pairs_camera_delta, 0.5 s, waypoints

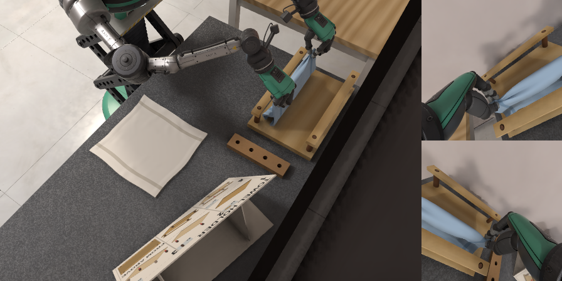R 204 -118 1151, 3 53 85, 82 47 -33, 0, tips 15 35 125, 24 49 125, 7 51 127, -10 43 56, -22 42 51. L 338 -281 1250, 3 53 85, -82 -47 32, 2, tips 15 -29 124, 23 -46 124, 6 -46 125, -10 -43 56, -22 -42 51. Base. Camera 1077, 0 -51 -86

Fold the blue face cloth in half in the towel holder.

R: position x=+20 y=+20 z=+6 rotation rx=-1.0 ry=+1.4 rz=-0.9 grip=-1 thumb thumb_x=+1 thumb_y=+13 thumb_z=-4 index index_x=-2 index_y=-6 index_z=-2 middle middle_x=-1 middle_y=-8 middle_z=-4 ring ring_x=-1 ring_y=+0 ring_z=+1 little little_x=+0 little_y=+0 little_z=+0 | L: position x=+21 y=+21 z=+5 rotation rx=-1.0 ry=+1.4 rz=-0.8 grip=-2 thumb thumb_x=+0 thumb_y=-8 thumb_z=-2 index index_x=-1 index_y=+3 index_z=-1 middle middle_x=-1 middle_y=+4 middle_z=-2 ring ring_x=+0 ring_y=+0 ring_z=+0 little little_x=+1 little_y=+1 little_z=+1 | base forward=+0 left=+0 turn_left=+0.0
